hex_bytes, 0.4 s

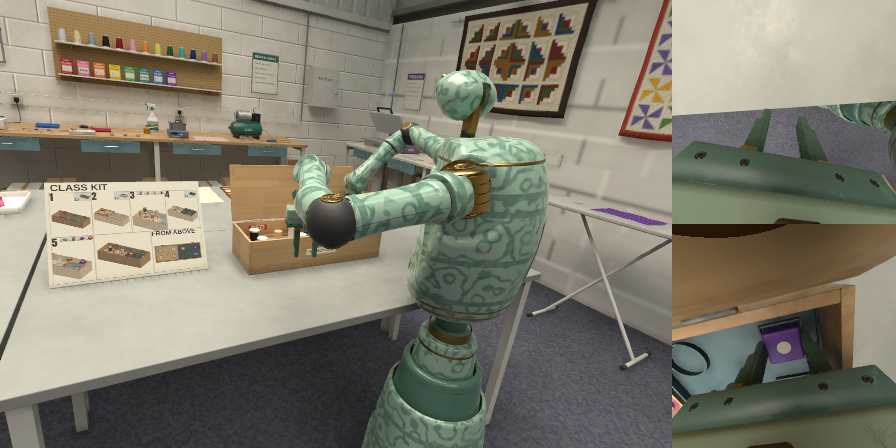R 108 497 1464, 0 100 0, 87 0 50, 47. L -41 376 896, 0 100 0, 98 0 22, 36. Base. Camera 1368, 3 31 95, 99 -10 0

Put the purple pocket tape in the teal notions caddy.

7F780C800800800800704800800800800800800AC4800800800
